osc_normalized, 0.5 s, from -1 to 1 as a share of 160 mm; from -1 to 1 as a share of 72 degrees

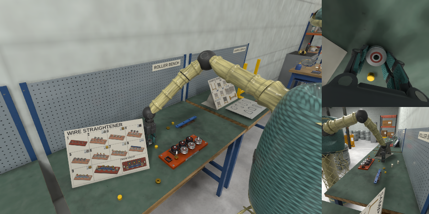R 805 -231 19, -1 0 -100, -35 -94 0, 49. Base. Camera 290 603 808, 41 -79 -46, -88 -47 2

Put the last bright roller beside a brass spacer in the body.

[-0.072, 0.025, 0.296, 0.000, 0.000, 0.000, 0.30, 0.000, 0.000, 0.000]
